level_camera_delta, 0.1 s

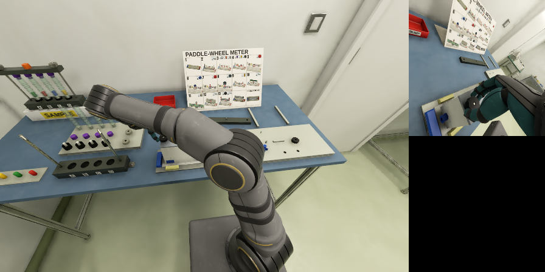R -143 388 358, 0 100 0, 84 0 53, 25, tips 13 20 105, 20 57 106, 5 58 106. Base. Head -7 47. Camera 529, 0 73 68, 100 0 0

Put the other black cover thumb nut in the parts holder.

R500500500500444500485t500504500i500497500m500498499 B500500500
